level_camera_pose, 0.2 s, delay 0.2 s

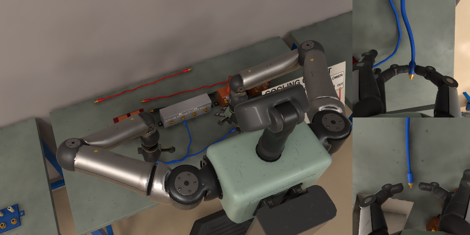R 219 1331 804, 3 100 2, -64 1 77, 30, tips 0 -25 129, 23 103 129, 0 22 130, -23 103 129. L -149 1288 599, -4 100 -1, -2 -1 -100, 8, tips 0 15 129, 23 -78 145, 0 -11 131, -23 -78 145. Base. Camera 1372, -3 84 54, 100 4 0
R555833451503600502436501577030t500500500i500500500m500500500r500500500 L463822400496600499498499400008t500500500i500500500m500500500r500500500 B500500500

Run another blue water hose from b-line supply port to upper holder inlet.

R555840451503600502436500577029i500499500r500499500 L463822400496600499498499400000t500493496m500512493
